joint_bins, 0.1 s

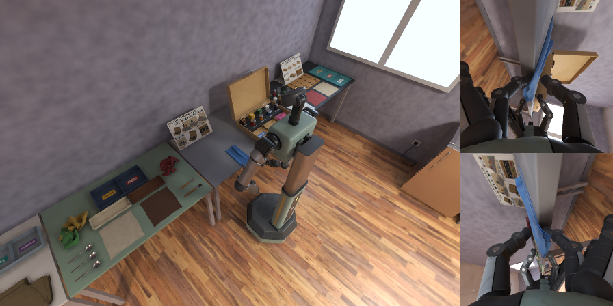R joints 7 22 -100 72 66 1 -135, 363 -2 8, 87 46 -19, -21 -1 -98, 16, tips 0 -17 145, 23 102 129, 0 17 147, -23 99 132. L joints 6 34 -98 76 67 7 -129, 361 113 8, 87 -45 -18, 20 0 98, 13, tips 0 17 145, 23 -102 129, 0 -14 146, -23 -99 132. Torso joints 891. Base. Camera -470 998 1618, 49 -42 -76, -66 -75 -1

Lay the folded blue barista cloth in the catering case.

128 128 128 128 128 128 128 15 128 130 127 128 128 128 128 124 127 128 127 129 128 128 128 128 128 128 128 18 128 127 128 128 128 128 128 130 127 128 128 128 128 128 128 128
